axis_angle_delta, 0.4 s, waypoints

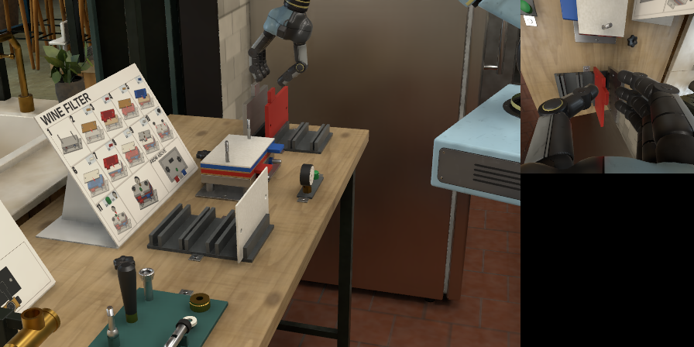R 785 -219 215, 31 11 -95, 90 29 33, 30, tips 0 -28 175, 30 25 178, 0 25 178, -30 26 178. Camera -209 1205 684, 54 -74 -39, -81 -58 -2

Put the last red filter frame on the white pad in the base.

position: 4.3 -8.1 -1.9; rotation: -0.78 0.02 -0.63 0.4; gripper: 3.0; thumb: 0.0 0.0 0.0; index: 0.0 0.0 0.0; middle: 0.0 0.0 0.0; ring: 0.0 0.1 0.0
